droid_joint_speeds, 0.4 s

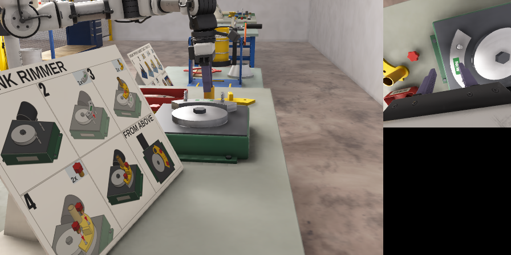R joints -34 96 89 86 -92 -88 128, 826 -93 118, 8 -2 -100, 1 -100 2, 54. Torso joints 662. Base. Camera 929 -1251 369, -12 94 -31, 99 13 -1

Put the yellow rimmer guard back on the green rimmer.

[-0.57, -0.02, 0.05, 0.40, 0.51, 0.45, -0.05, 0.51, 0.000, 0.000, 0.000, 0.000]
